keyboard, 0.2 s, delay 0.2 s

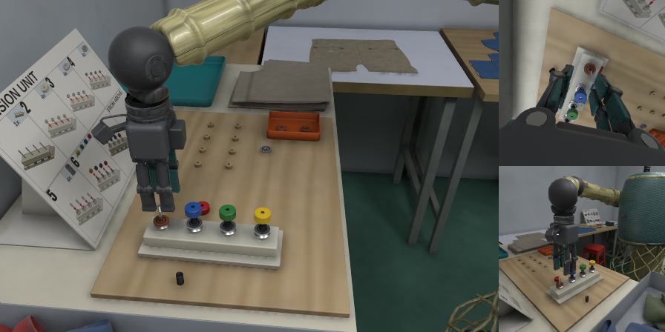R -146 484 606, 1 100 0, 4 0 100, 40. Base. Camera 1426, 0 58 81, 100 0 0

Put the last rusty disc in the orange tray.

> a1 f6 w2
